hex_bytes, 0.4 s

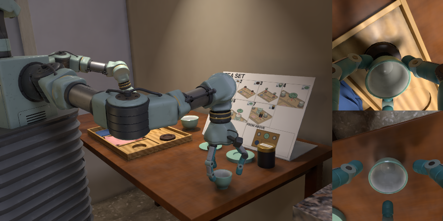R 133 389 800, 0 100 0, -98 0 19, 78, tips 0 -47 147, 41 23 147, -41 24 147. L -187 380 1461, 19 98 10, 81 -21 55, 47, tips 0 30 146, 27 -16 146, -29 -16 146. Base. Camera 442, -2 24 97, 100 7 0

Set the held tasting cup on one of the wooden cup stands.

7FC7F78958008008007328008008008008008008008008007FD7F18857F97FA7FAC568008008008008008007F280B7F8800800800
